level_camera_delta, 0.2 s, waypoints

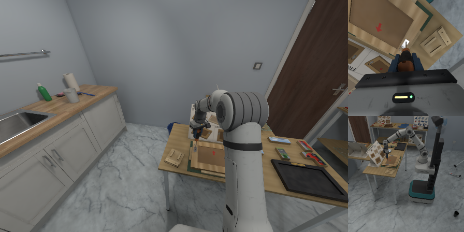R 160 545 588, 0 100 1, -91 1 -42, 33. Base. Camera 1531, 0 55 83, 100 0 0

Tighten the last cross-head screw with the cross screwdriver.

R500503499500551500468 B499500500
